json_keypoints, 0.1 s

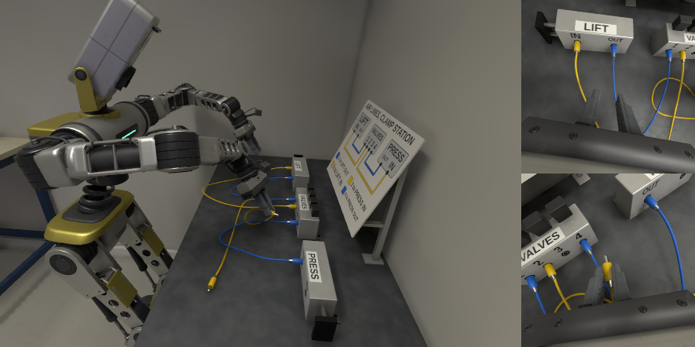R 534 -4 88, 56 -22 -80, -36 -93 1, 14. L 459 339 146, 55 -8 -83, -14 -99 0, 27. Base. Camera 547 -722 581, -6 89 -45, 99 9 5
{"right": {"points": [467.4, 22.5, 184.1, 540.2, 11.8, 87.8, 528.1, -19.5, 88.0]}, "left": {"points": [393.0, 349.1, 245.5, 456.0, 316.1, 146.1, 462.8, 362.4, 146.0]}, "base": [0.0, 0.0, 0.000]}

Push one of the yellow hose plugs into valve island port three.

{"right": {"points": [475.4, 42.3, 176.5, 548.5, 37.8, 80.9, 544.5, 18.3, 80.8]}, "left": {"points": [393.0, 349.2, 245.4, 456.0, 316.5, 146.0, 462.7, 362.2, 145.9]}, "base": [0.0, -0.1, 0.000]}
